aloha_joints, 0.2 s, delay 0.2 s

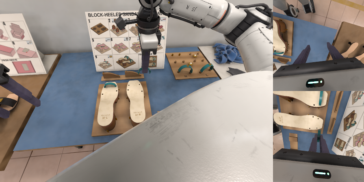R joints 84 55 -70 113 -88 105 -6, 414 -253 138, 0 -1 -100, 90 -45 0, 11. L joints 110 44 -101 101 105 -90 53, 456 202 158, 0 0 -100, 7 100 0, 76. Torso joints 359. Head -31 55. Camera 132 -38 467, 49 -30 -82, -52 -85 0
[1.916, 0.760, -1.760, 1.769, 1.826, -1.578, 0.919, 0.60, 1.463, 0.961, -1.228, 1.970, -1.529, 1.839, -0.106, 0.09, 0.359, -0.549, 0.958]

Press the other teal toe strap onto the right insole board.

[1.927, 0.758, -1.754, 1.763, 1.837, -1.590, 0.917, 0.60, 1.464, 0.835, -1.345, 1.944, -1.584, 1.738, -0.010, 0.00, 0.353, -0.547, 0.958]
